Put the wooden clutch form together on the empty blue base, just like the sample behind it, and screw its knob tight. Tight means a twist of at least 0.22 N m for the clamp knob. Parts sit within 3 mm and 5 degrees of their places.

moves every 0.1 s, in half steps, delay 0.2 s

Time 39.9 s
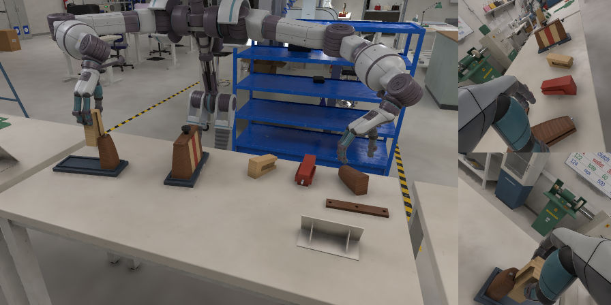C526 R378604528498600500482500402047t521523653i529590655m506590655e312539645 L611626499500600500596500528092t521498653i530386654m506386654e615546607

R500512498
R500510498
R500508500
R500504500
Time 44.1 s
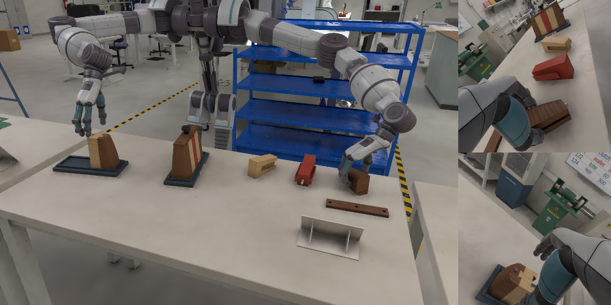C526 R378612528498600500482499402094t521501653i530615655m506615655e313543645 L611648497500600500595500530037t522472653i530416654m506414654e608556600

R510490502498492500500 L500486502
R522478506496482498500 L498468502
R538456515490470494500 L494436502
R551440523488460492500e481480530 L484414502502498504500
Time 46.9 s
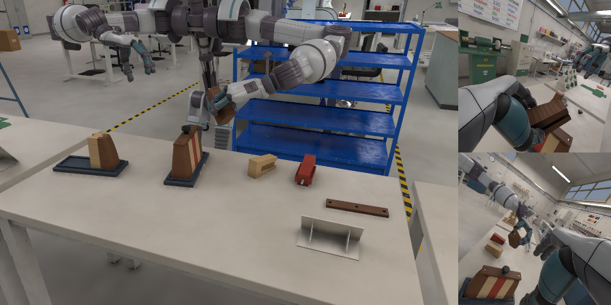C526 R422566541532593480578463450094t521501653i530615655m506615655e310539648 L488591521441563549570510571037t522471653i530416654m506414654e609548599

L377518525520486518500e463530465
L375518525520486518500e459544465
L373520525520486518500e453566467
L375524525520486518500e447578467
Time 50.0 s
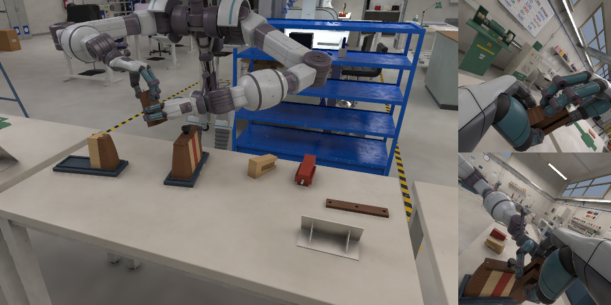C526 R429587537534592481575461447049t521521654i530592655m506591655e314548643 L433598531419529550553502585037t521471653i530416655m506414654e588572584

Rt503538489i500474494m501486497
Lt503473493i499519494m500510497
R500504500 L498500502t501491498i500507498m500504499
R500506500 L498502500t500501500i500499500m500499500
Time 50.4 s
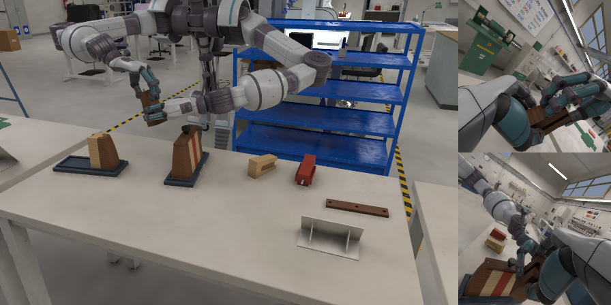C526 R429587537534592481575461447046t521525653i530592654m506591654e314548643 L433598531419529550553502585037t521471653i530416655m506414654e588572584

R500508502 L498504500
R500506500 Lt501500500i500499500m500499500
R500504500 L504500496t501499500i500499500m500499500
R500500500 L514496488t501501500i500497500m500497500
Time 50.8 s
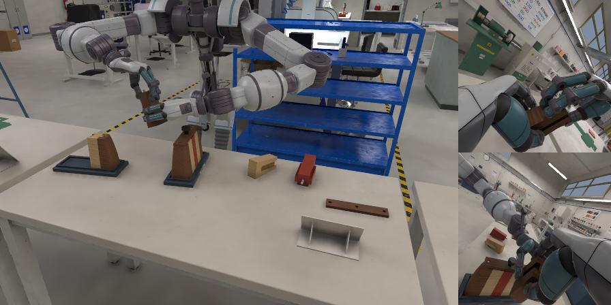C526 R428588537534592481575461447046t521524653i530591655m506591655e314549644 L433599531419529550553502585042t520475653i530414655m506412654e588572584

L533488477t501504500i500492500m500493500
R498498502 L551480467t501508500i500490500m500491500e518504518
R484498500502508502500 L567482464496504498500t501511500i500489500m500489500
R462498497506516502500 L575490466490512498500t500511500i500489500m500489500
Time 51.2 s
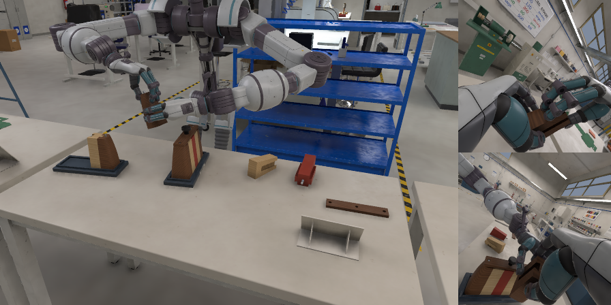C526 R428589537534592481575461447046t521524653i530591655m506591655e314549644 L437597528419529550553502585050t521478653i530409655m506407655e590572586

R432496496510528504500 L577498476482520498500t500510500i500489500m500489500
R408502498514538506500e471448545 L574510488476528499500t500509500i500489500m500489500
R394500496514544510500e471444549 L572516496470534497500t500510500i500489500m500489500
R388498497514546510500e473452547 L572518500466538495500t500508500i500491500
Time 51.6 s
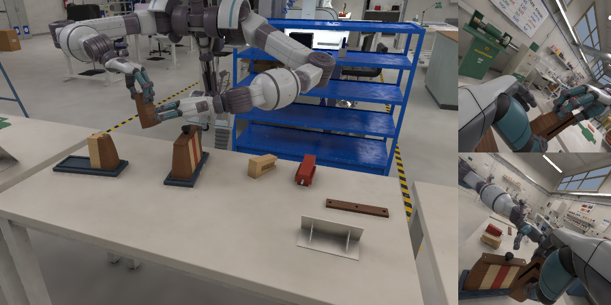C526 R419589536529594481568466435046t521524653i531591655m506591655e310543650 L452596522424535555561508579076t521491653i530395655m506394655e593574590

R386500495516548510500e477466543 L572522502464540495500i500495500
R386502495516548510500e483474536 L570526500464542495500
R384500491516548512500e487476530 L570522498464542495500
R384510491516548512500e491482524 L572528500464542495500
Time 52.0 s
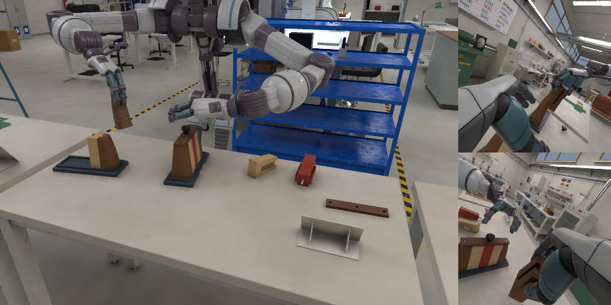C526 R398590536519597484547476415046t521524653i531591655m506591655e306536657 L466600523438549561576521561095t521499653i530385655m506385655e593574590

R390526494516548510500e494492516 L572532504464542495500
R398532494514544510500t505538489m500486495e496496510 L572526504464542495500
R408554496512540510500e498508502 L572528506464540495500
R420576496512536510500e502520494 L570530506464540493500
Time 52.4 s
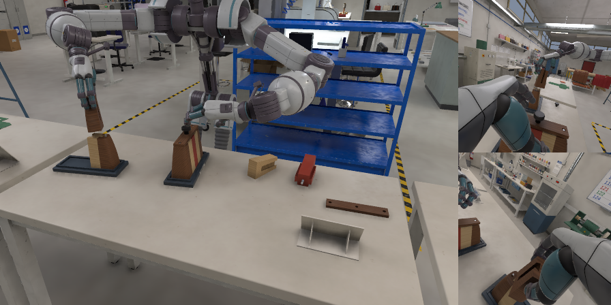C526 R372593534508599491513490401046t521524653i531591655m506591655e303533663 L483606523459569560591532526096t521500653i530385655m506384655e590573587

R432582492510530508500e504524490 L572526504464540493500
R444582491508524508500e508526486 L572522504464542495500
R458584495506516506500e506530488 L574530506464542495500
R472570497502508504500e504528492 L570528506464540495500
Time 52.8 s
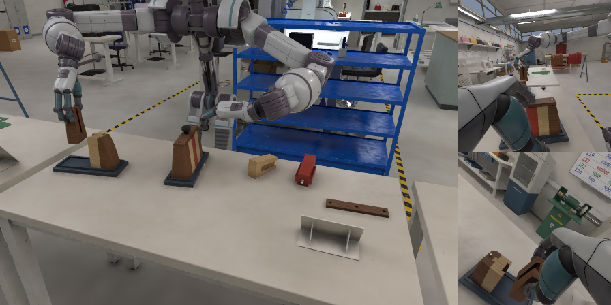C526 R356607533502600498490498401046t521524653i530591655m506590654e304537661 L499612523476584549595531493096t521500653i530385655m506384655e591571587

R484556500e504522496 L574528508464540493500
R494544504500502502500 L576526510464540493500
R500524502 L576524510464540493500
R500516502 L572530514464540495500
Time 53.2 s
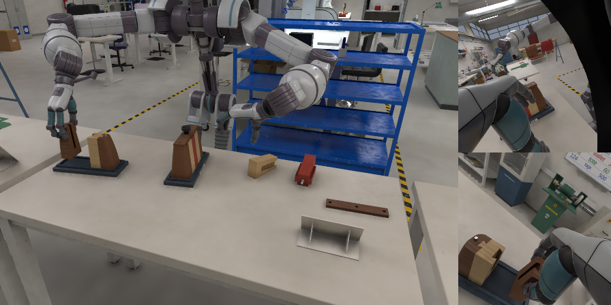C526 R350621532500600500484500401046t521524653i530591655m506590654e305542661 L514619524490595530589522460096t521500653i530385655m506384655e596567590

R500508500 L566528513468536495500
L558522511472530495500
L540516507480522496500
L522508506488514498500
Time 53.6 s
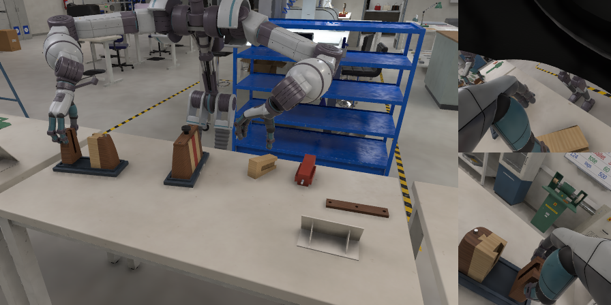C526 R350624532500600500484500401046t521524653i530591655m506590654e305543660 L529624525498600508576506435096t521500653i530385655m506384655e603563596

L508502502
hold
R500498500
L500500500
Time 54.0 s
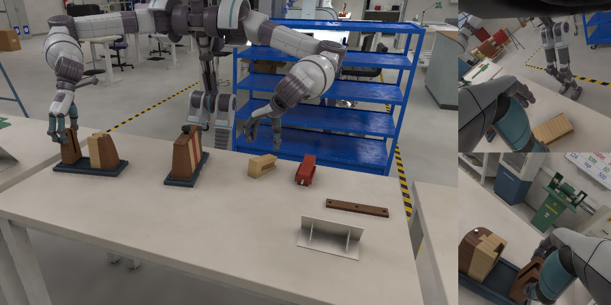C526 R350624533500600500484500401046t521524653i530591655m506590654e305543660 L534626526500600500570500428096t521500653i530385655m506384655e605562598

hold
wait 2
R500498500 L502500500
hold
hold
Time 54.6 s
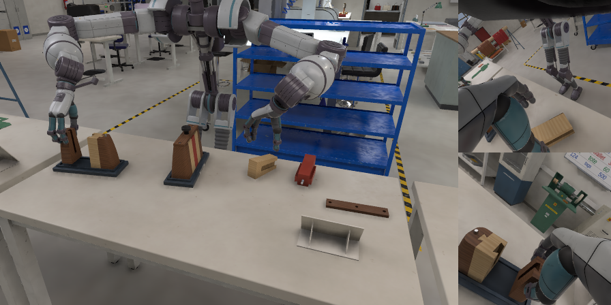C526 R350624533500600500484500401046t521524653i530591655m506590654e305543660 L534626526500600500570500429096t521500653i530385655m506384655e605562598

hold
R500498502
R496502504
R494506506
R494510504
R496510502
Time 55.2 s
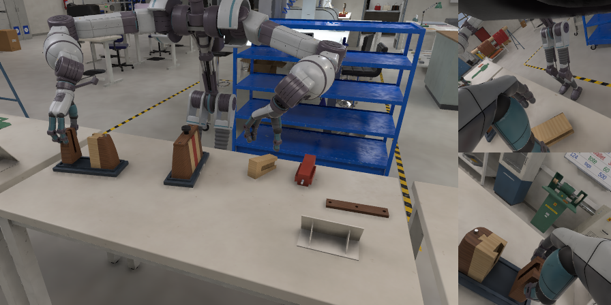C526 R349624533500600500484500401046t521524653i530591655m506590654e305544661 L534626526500600500570500429096t521500653i530385655m506384655e605562598

R496510502500502500500
R496508502
R496506502
R498506502
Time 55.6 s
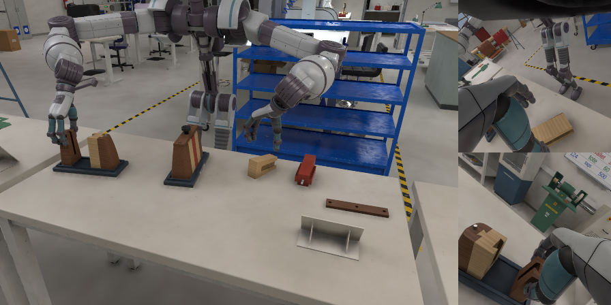C526 R349627534500600500483500401046t521524653i530591655m506590654e305545661 L534626526500600500570500429096t521500653i530385655m506384655e605562598

R498508502
R500508502
hold
hold
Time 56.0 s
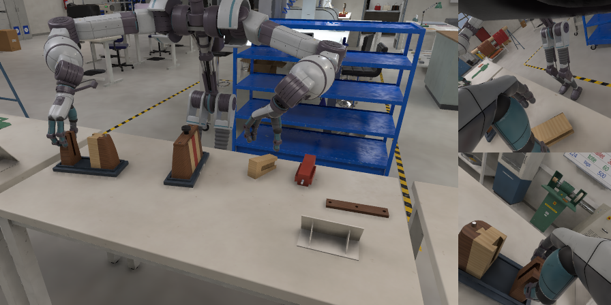C526 R348628534500600499483499401046t522524653i530591655m506590654e305545662 L534626526500600500570500429096t521500653i530385655m506384655e605562598

hold
R500500500
hold
hold
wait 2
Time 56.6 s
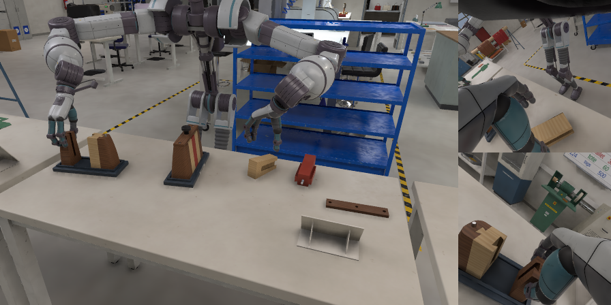C526 R348628534500600500483500401046t522524653i530591655m506590654e305545661 L534626526500600500570500429096t521500653i530385655m506384655e605562598

hold
R498498502t502529493i499480495m500490497 L500526502t500497500i500501500m500502500
R498496502t501510498i500493499m500497499 L500552502t500494500i500504500m500505500
Rt500499500i500501500m500501500 L500576502500498500500t500491500i500508500m500508500
R500492500 L500578502t500489500i500510500m500510500
R500482502i500501500m500501500 L500570502t500488500i500511500m500511500
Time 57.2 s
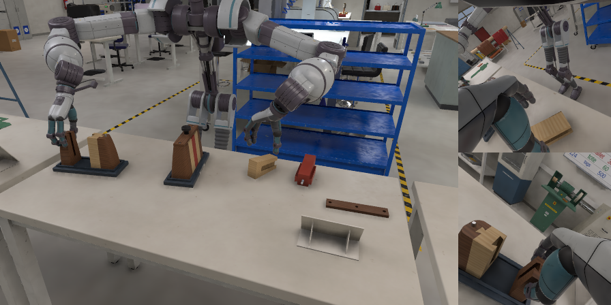C526 R348628534500600500483499401048t522523653i530592655m505591654e304545662 L534633526500600500570500429089t522496653i530387655m506388655e604565598

R500466502t500500499m500501500 L500554502t500489500i500511500m500511500
R500448502t500497500i500503500m500503500 L500536500t500489500i500511500m500511500
R498436500t500494500i500507500m500506500 L500524502t500491500i500511500m500511500
R498442500t500492500i500510500m500509500 L500510500t500491500i500511500m500511500
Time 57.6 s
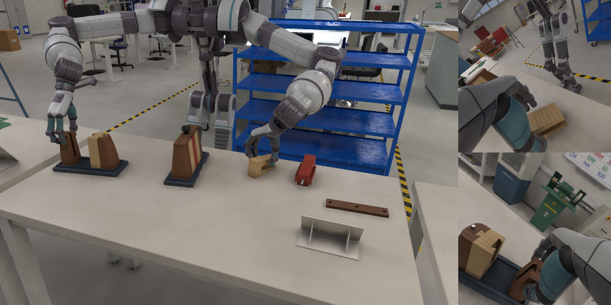C526 R348623534500600500483500401050t522522653i530594655m506592654e304543663 L534646526500600500571501429062t522483653i530401655m506401655e602570598

R500460500t500491500i499510500m500511500e498478502 Lt500491500i500511500m500511500
R500482500t500490500i499510500m500511500 Lt500491500i500511500m500500499
R500492498t500490500i500510500m500511500 Lt500495499i500504499m500502499
Rt500489500i500511500m500511500 Lt501481495i500512496m500506497
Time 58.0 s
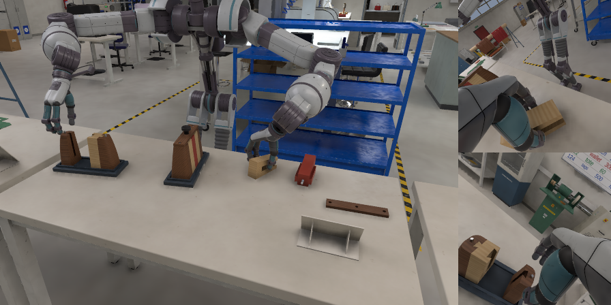C526 R348613534500600499483499401070t522513653i530604655m505603654e303539664 L534648527500600500571500429043t522475654i530412655m506412655e602570598

Ri500506500 Lt503468490i500521493m501512496
Lt504465489i499524492m501513496
Lt504466490i499526492m501515496
R506494502500496498500 L502490500i499527492
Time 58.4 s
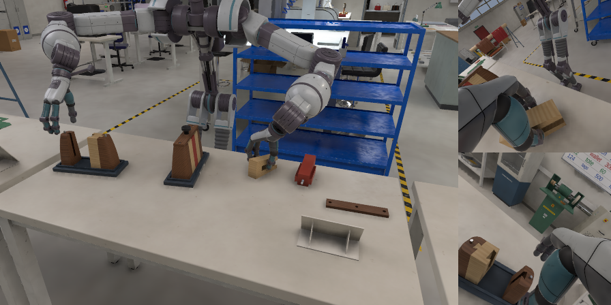C526 R348613534500600500483500401093t521501653i530615655m505615655e303539664 L534648526500600500571500429038t522471652i530413655m506412654e602570598

R520486504498490498500 L502476500
R540472505494482498500 L500454498m500515495e508478498
R564458507490470496500 L496430500502498500500e508470498
R580446506488462494500 L484406502508492502500
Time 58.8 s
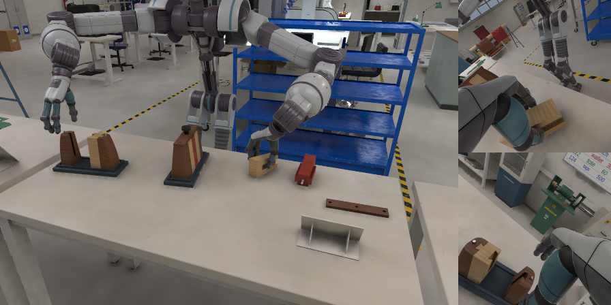C526 R349611534500600499486499401095t521500653i530615655m505615654e303539664 L534646526500600500571500429038t522470652i530413655m506412655e602569598

R590436506486456492500 L470392501514486502500
R596440510486454490500e500486500 L456390499518482502500
R600440510486454490500e500486494 L446384497522478502500
R600436510486454490500e504486490 L438380497524474503500
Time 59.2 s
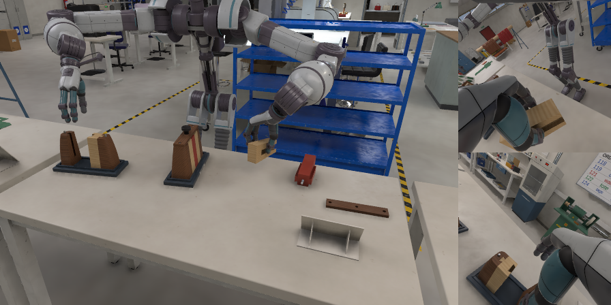C526 R367599535505599491514490402095t521500653i530615655m505615654e303536665 L530626527499600506575505434038t522471652i530413655m505412655e602563596

R594436514486452492500 L434386499526472503500
R594428512486452492500 L430394498528472503500
R598436510486454490500 L430420500530470503500e475498473
R602440506486454490500 L422444500532466505500e480502478
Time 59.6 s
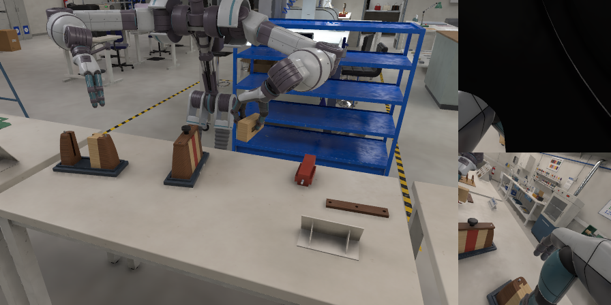C526 R387586537514598483545479413095t521500653i530615655m505615654e304533663 L517602527495597522586516451038t522471652i530413655m505412655e598562590

R600442504486452490500 L418462498536462505500
R594444506488454492500 L412472498538460505500
R582452506490460492500e525520453 L410478498538458505500
R564462507492470492500 L408480500536458505500
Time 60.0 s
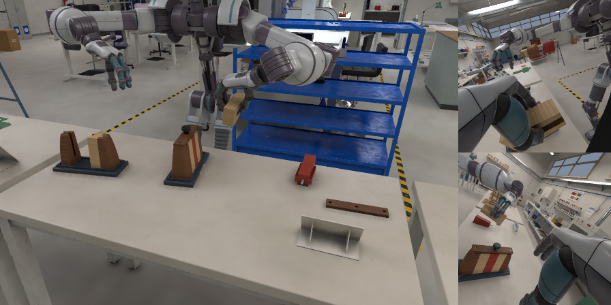C526 R408573539525595480569468435095t521500653i530615655m505615654e308536654 L501590528485589542594526478038t522471652i530413655m505413655e593563586

R542474505494482494500 L408488504536458505500
R522490506498490496500 L406500506536458505500e500520506
L404508504536458507500e500520506
L406512502536458507500e500520508
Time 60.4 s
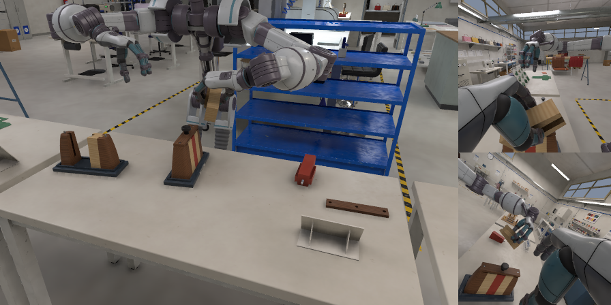C526 R420567540532593480578463450095t521500653i530615655m505615654e311539649 L481586529469575558595529513038t522471652i530413655m505413655e591567585

L410518502538456505500
L414520504538456505500
L414522506536456505500
L414522506536458505500t502467490e500516506
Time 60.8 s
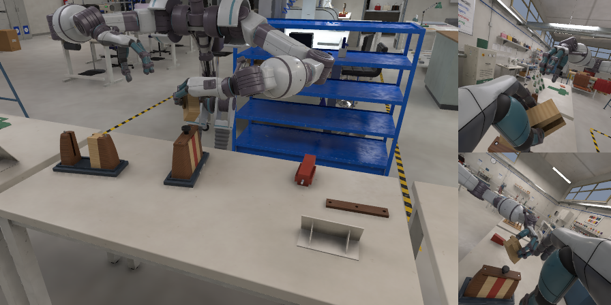C526 R421566540533593481578462451095t521500653i530615655m505615654e311539648 L461588529449558564585524546038t522471652i530413655m505413655e590571586

R500500500 L410524506536458505500e496510502
L414524508534458505500
L420522510532462503500
L438518509524470503500
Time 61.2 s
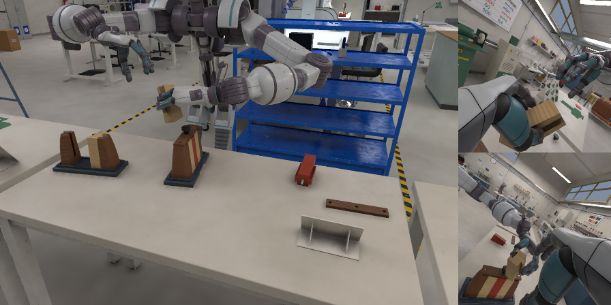C526 R421566540533593481578462451095t521500653i530615655m505615654e311539648 L443591530430539560568510573038t521471652i529413655m505413655e588574586

L460512507516480502500
L482508502508488500500
L494506502502494500500
hold
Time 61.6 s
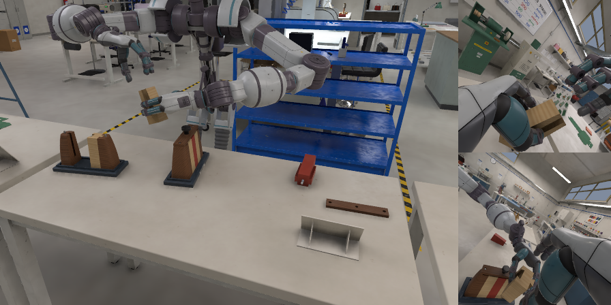C526 R421566540533593481578462451095t521500653i530615655m505615654e311539648 L431593531419529552553499584038t521471652i529413655m505413655e587573584

hold
hold
hold
hold
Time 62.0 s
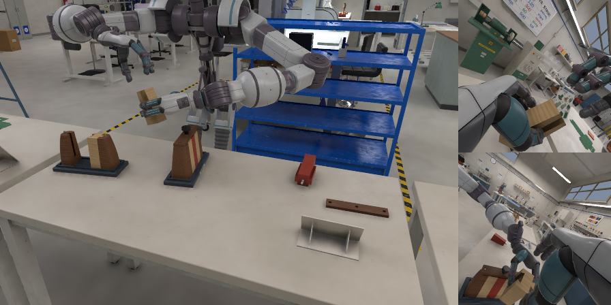C526 R421566540533593481578462451095t521500653i530615655m505615654e311539648 L431594531418529550552499585038t521471652i529413655m505413655e587573584

R500502500 L500500498
hold
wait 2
R508522494502506500500t500503500m500498500
R518546488504510500500t500507500i500496500m500495500
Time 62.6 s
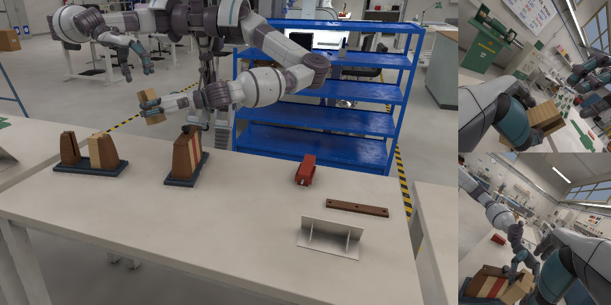C526 R421567540533593481578462451095t521500653i530615655m505615654e311539648 L431594531418529550552499585038t521471652i529413655m505413655e586573584

R528568483504510500500t500510500i500492500m500491500e512510480
R530572483502508500500t500511500i500490500m500490500e514512478
R526564485t500511500i500489500m500489500e514516480
R520550490500502500500t500511500i500489500m500489500
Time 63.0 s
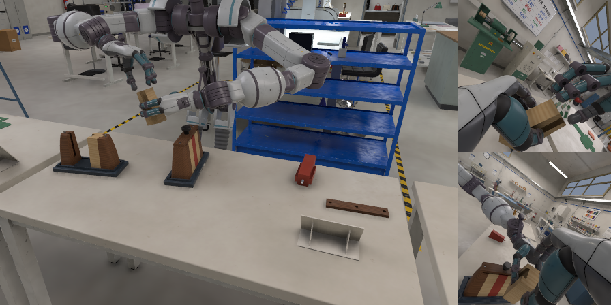C526 R425578537532593481575464445078t522510653i530608655m505607655e313541645 L431594531418529550552499585038t521471652i529413655m505413655e587573584

R512532494t500511500i500489500m500489500
R506520498t500509500i500489500m500489500
R502508498t500509500i500489500m500489500
Rt500496500i500489500m500497500
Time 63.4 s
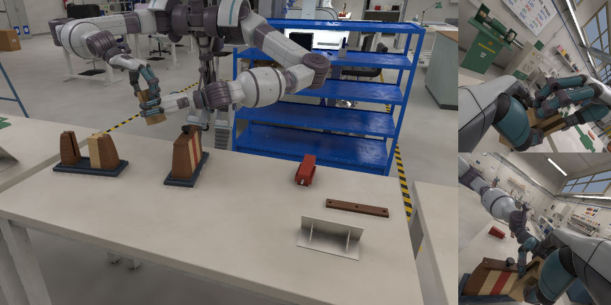C526 R428586536531593481575464444052t522522653i530594655m506594655e315544643 L431594531418529550552499585038t521471652i529413655m505412655e587573584

Rt500511498i500492498m500497498
Rt502527494i500485496m501493497 L500498500
Rt503541489i500479493m501490496
Rt503538490
Rt503539489i499475493m500486496 L500500500t504475493i500520494m501512496
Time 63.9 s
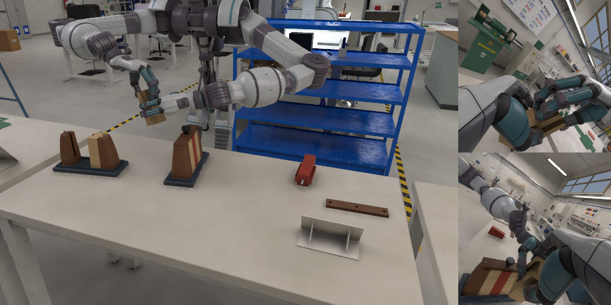C526 R428586535531593481575464444048t522523653i530591654m506591654e315544642 L431594531418529550552499585038t520471652i529413655m505412655e587573584

R500502500 L502502500t501491499i500507499m500504499
R500506500 L502504500t500501500i500499500m500499500
L502506500
R498506498 L502506500t500501500
L508502496i500500499m500499500
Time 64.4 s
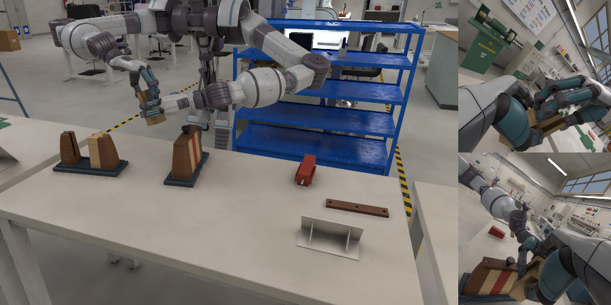C526 R428587535531593481575464444047t522523653i529591654m505591654e315545642 L431594531418529550552499585041t520472652i529411655m505411655e586574584

L516498492t500502500i500498500m500498500
L534488479t500507500i500493499m500493499
R494498502502504502500 L551482467t501511500i500489500m500490499e520486512
R480498500504510502500 L575484460496504498500t501514500i500488499m501488499
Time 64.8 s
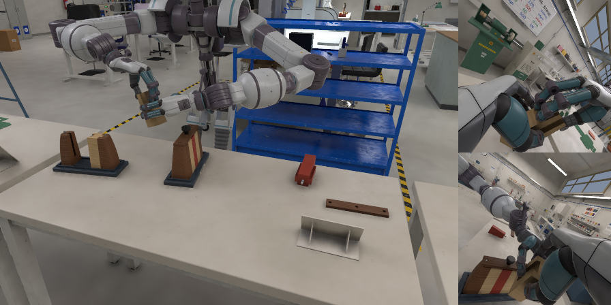C526 R428588535532593481575463444047t522523653i529591654m505591654e315545642 L433595530419529550552499585047t520475653i530408655m505408655e588574586

R462500497506520504500 L591490462490510496500t501512500i500490500m501490500
R434506495510532506500 L605504470480518494500t500510500i500491500m500491500
R412506494512542508500e475450539 L612516480474526493500t500509500i500491500m500491500e524496521
R394508494514548508500e475454543 L616526485468532491500t500510500i500490500m500490500e520490516
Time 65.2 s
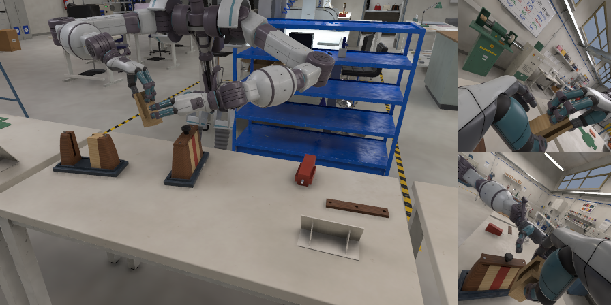C526 R423589535528594482569467436047t522523653i529591654m505591654e312540646 L449592522421533552556502583075t521490653i530395654m506395654e593572590

R390510494516550510500e479466540 L616530487466534489500t500511500i500489500m500489500
R392508494516552510500e483476534 L618536489464536487500t500509500i500491500m500491500
R396502494516552510500e487478526 L620536491464536487500
R396504494516552510500e488482520 L620536493464536489500
